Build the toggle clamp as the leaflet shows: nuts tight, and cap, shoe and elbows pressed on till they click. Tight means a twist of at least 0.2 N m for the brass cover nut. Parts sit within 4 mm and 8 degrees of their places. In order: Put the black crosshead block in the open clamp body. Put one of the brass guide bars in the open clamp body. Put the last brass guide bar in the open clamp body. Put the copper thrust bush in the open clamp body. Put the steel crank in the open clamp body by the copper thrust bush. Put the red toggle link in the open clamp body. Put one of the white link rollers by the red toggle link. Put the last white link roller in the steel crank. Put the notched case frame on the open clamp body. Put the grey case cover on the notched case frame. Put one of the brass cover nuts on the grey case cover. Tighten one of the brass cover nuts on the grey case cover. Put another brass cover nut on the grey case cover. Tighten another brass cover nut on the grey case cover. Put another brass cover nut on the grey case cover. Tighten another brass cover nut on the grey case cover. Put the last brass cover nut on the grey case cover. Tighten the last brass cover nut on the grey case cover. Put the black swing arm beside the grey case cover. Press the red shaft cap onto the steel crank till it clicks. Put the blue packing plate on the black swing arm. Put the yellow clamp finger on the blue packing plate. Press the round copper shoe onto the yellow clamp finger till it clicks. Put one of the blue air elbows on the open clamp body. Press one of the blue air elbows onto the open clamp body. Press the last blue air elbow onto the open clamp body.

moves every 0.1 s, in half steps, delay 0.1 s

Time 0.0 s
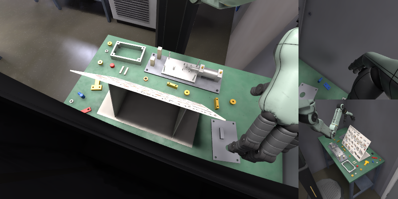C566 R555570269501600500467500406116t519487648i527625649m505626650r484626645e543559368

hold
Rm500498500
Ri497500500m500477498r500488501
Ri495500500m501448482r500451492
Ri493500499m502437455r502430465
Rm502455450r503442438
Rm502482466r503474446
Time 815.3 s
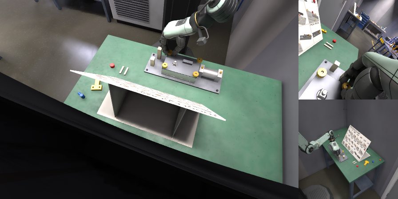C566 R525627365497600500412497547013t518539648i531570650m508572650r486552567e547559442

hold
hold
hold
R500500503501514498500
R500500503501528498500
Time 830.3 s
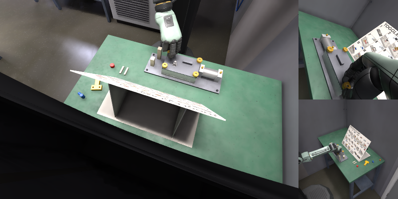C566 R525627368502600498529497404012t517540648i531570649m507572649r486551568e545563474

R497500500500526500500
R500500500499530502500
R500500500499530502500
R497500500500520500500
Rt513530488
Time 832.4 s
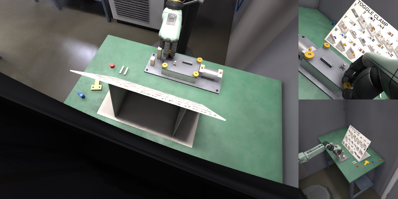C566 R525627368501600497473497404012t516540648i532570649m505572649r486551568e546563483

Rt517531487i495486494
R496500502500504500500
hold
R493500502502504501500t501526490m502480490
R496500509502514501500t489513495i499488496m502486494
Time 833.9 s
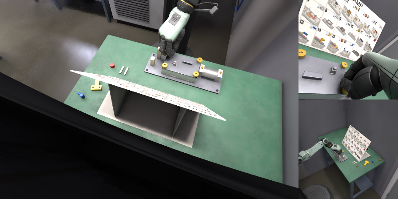C566 R525626365499600496427496432000t534560642i530566649m508569650r486551568e544563477

Ri497485494m500483492
R500506513t493512494
R500502513t491504498i499491496m500489494r500499502
R503496512t490492504i500497499m499495498r500497507
R503490512t490479506i500506500m499504499r500498508
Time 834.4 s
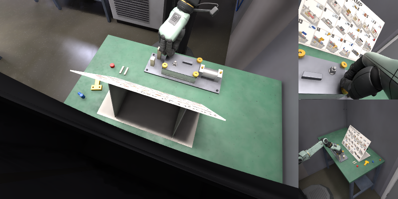C566 R525626366498600496426496433000t535560642i530566649m509569650r486551568e544563477

R502484511t487482506i500503500m500501499r500499507
R500478510t486482504i500505500m500504499r500500506
R499474504t491493501m500503500
R500470500t496494500i500506500m500505500
R501472498t499494500i500507500m500507500
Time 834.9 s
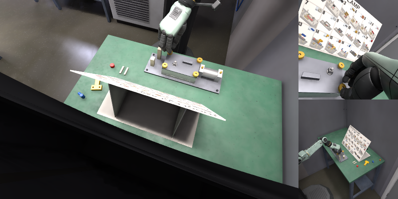C566 R525621367498600497426497433016t521538648i531573650m508573649r486549579e544563478

R501482498t500494500i500507500
hold
hold
hold
hold
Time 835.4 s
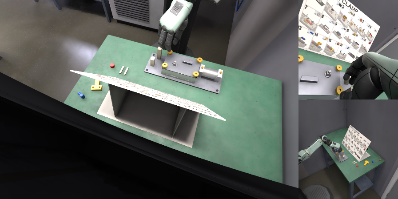C566 R525617367498600498426497433030t519532648i531581650m508580649r486549580e544563478

R500500500
hold
hold
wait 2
Rt500496501i499505502m500497499
Rt500483503i497519504m499483486
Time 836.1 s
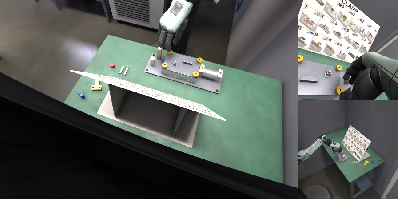C566 R525617367499600498426497433030t519532648i531581650m508580649r486549580e544563478

Rt500470502i495529502m499472464
Rt501467499i493532498m500480455
Rt500472496i493525495m501492464
Ri494514496m501498480
Rm500498492
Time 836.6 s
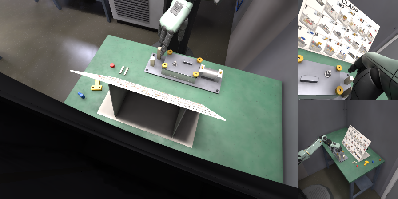C566 R525617367499600498426497433073t520495649i523620650m507553601r486549580e544563478

Rm500500494
Rt501506501i500499500m500501496
R493498500500496500500t501510501i500495501
R484496501500490500500t500512501i500492502
R473494502503482500500t500510500i500491501
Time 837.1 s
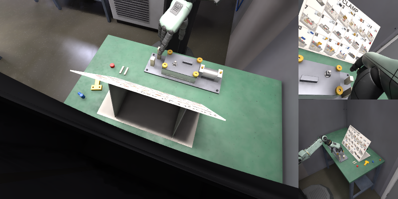C566 R525617367499600498427497432075t520493648i520623649m508552590r486549580e544563478

R461492506504476501500t500510500i500490500
R452488504503470500500t500510500i500490500
R449486505503468500500t500511500i500490500
R445486507502466501500t500511500i500490500
R444486505502464501500t500511500i500490500
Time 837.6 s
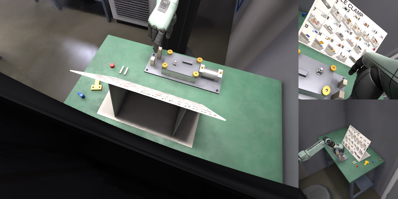C566 R515615368499600500443500418053t520508649i520608650m508553590r486549580e545563479

R442488504503466502500t500509500i500490500
R439490505503466502500t500502500i500490500
R436492505502466504500t500502500i500495500
R435496504502466504500t500498500i500499500
R435498504502466504500t500507499i500493499m500500498r500500499
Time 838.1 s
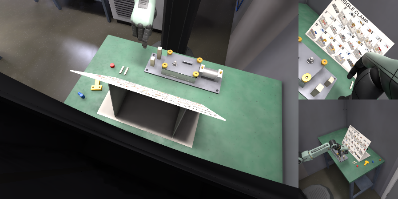C566 R499611370498600502474501404033t520520649i520592650m508552590r486549580e544563472

R433496503502466504500t499500500i500499500m500500499r500499500
R432496501502466504500t500501500i500499500r500499500
R430498503503468502500m500500501r500500501
R432498504503468502500
R434496505502466504500
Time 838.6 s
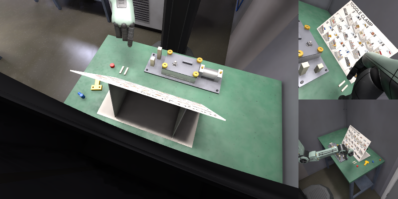C566 R478611371494600502510503400030t519522649i520589650m508552589r486548580e532562461

R432496504500466503500
R430496503502466501500
R430496503503466502500
R432496504502466504500
R438496503502468504500
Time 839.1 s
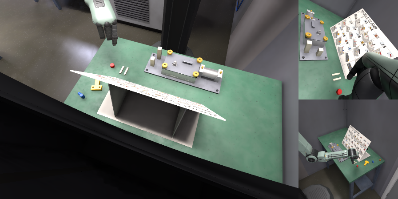C566 R460610372491600501539504408029t520523649i520589650m508552589r486548580e514556449

R443496503502472504500
R459496502502480501500
R473496502502488501500
R487498500500494503500
hold
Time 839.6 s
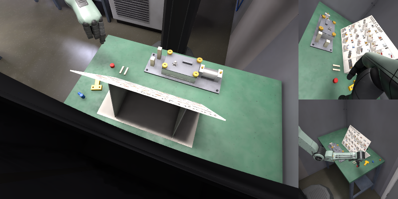C566 R444609373489599499562506421029t520523649i520589650m508552589r486548580e499548442

R502500501500500500500
hold
hold
B505500500
B515500500
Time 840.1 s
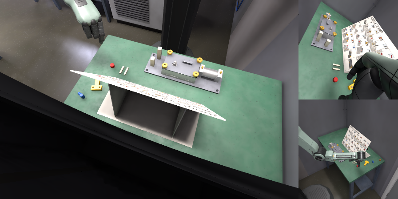C566 R444609373489599499562506422029t520523649i520589650m508552589r486548580e499548442

B525500501
B535500501
B544500502
B550500502
R500500497 B554500501
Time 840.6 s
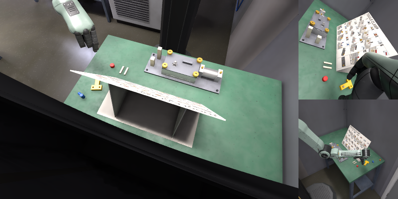C566 R439609359488599499562506422029t520523649i520589650m508552589r486548580e494548427

B556500501
B557500501
B554500500
B549500500
B543500500
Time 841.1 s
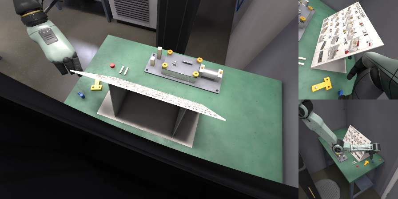C566 R429609329489599499562506422029t520523649i520589650m508552589r486548580e483548398

B536500500
B525500500
B514500500
hold
hold
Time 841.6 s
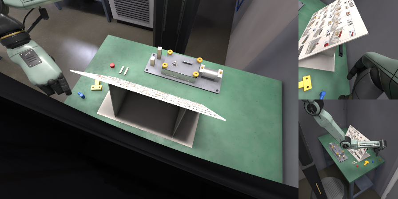C566 R423609313489599499562507422029t520523649i520589650m508552589r486548580e478548382

hold
hold
hold
hold
hold
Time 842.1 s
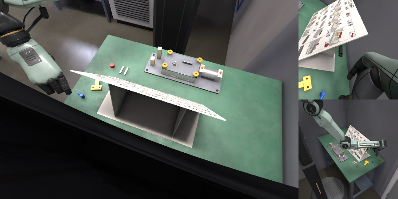C566 R423609313489599499562506422029t520523649i520589650m508552589r486548580e478548382

hold
hold
hold
hold
hold
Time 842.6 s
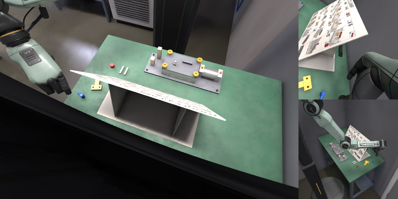C566 R423609313489599499562506422029t520523649i520589650m508552589r486548580e478548382

hold
R504502498500498500500
R509504492500494500500
R516506482500488500500
R521510476500484500500
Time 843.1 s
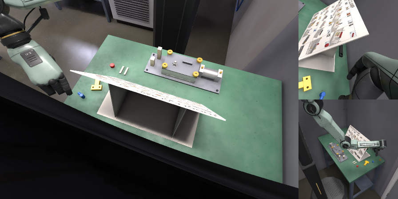C566 R424609313489599499563506423029t520523649i520589650m508552589r486548580e478547381

R524510475500482500500
R526510475500482500500
R528510476500482500500
R528510479500482500500
R530510477500482500500
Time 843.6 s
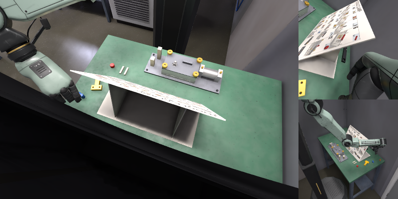C566 R430612306489599497576507435029t520523649i520589650m508552589r486548580e477545376

R531510476500482500500
R531510478499482502500
R531512478497482500500
R531512478498484499500
R531510478500484500500
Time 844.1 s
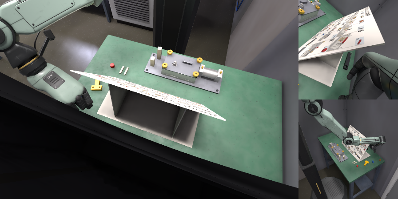C566 R439616299489599494586507450029t520523649i520589650m508552589r486548580e479543371

R531510478499484502500
R531510478497484500500
R530512480498484499500
R532512481498484499500
R532512481497484498500
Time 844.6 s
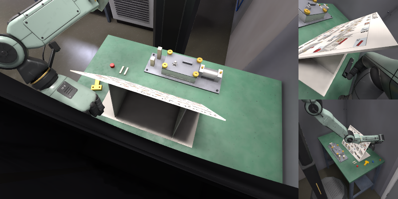C566 R447619293490599492593507464029t520523649i520589650m508552589r486548580e480541365

R532514481497486498500
R532514481497486498500
R530514483497486498500
R530514483494486498500
R530516483492484497500
